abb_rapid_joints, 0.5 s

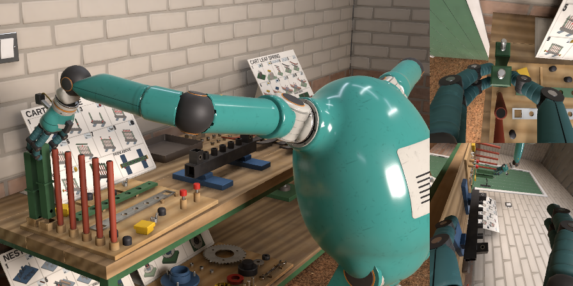R joints 80 96 -121 130 40 65 -8, 287 -174 962, 23 95 21, -24 -15 96, 126, tips 0 -75 146, 12 74 147, -12 74 147. L joints 130 121 -106 77 -77 64 -97, 455 705 1074, 56 13 -82, 22 -97 0, 18, tips 0 18 145, 12 -18 146, -12 -18 146. Torso joints 431. Base. Camera -935 1416 1523, 70 -66 -28, -69 -73 -1
T_ROB_R: MoveAbsJ [79.8,96.3,-121.5,129.8,40.1,65.1,-8.4], vmax, fine, tool0;
T_ROB_R: g_MoveTo 126.1;
T_ROB_R: Set_thumb [0.0,-75.0,145.6];
T_ROB_R: Set_index [11.5,73.7,146.7];
T_ROB_R: Set_middle [-11.5,73.7,146.7];
T_ROB_L: MoveAbsJ [130.2,121.0,-105.9,76.5,-76.6,63.9,-97.1], vmax, fine, tool0;
T_ROB_L: g_MoveTo 18.4;
T_ROB_L: Set_thumb [0.0,17.6,144.6];
T_ROB_L: Set_index [11.5,-17.9,146.3];
T_ROB_L: Set_middle [-11.5,-18.0,146.3];
Set_torso [431.2];
Set_base [0.0,0.0,0.0];

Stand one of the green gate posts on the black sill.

T_ROB_R: MoveAbsJ [79.8,96.3,-121.5,129.7,40.1,65.2,-8.5], vmax, fine, tool0;
T_ROB_R: Set_thumb [0.0,-74.9,145.6];
T_ROB_R: Set_index [11.5,73.6,146.8];
T_ROB_R: Set_middle [-11.5,73.6,146.8];
T_ROB_L: MoveAbsJ [131.3,118.8,-95.4,76.2,-80.7,74.6,-92.8], vmax, fine, tool0;
T_ROB_L: g_MoveTo 3.4;
T_ROB_L: Set_thumb [0.0,-13.3,127.6];
T_ROB_L: Set_index [11.5,7.3,135.0];
T_ROB_L: Set_middle [-11.5,7.3,135.0];
Set_base [-0.1,0.1,0.0];
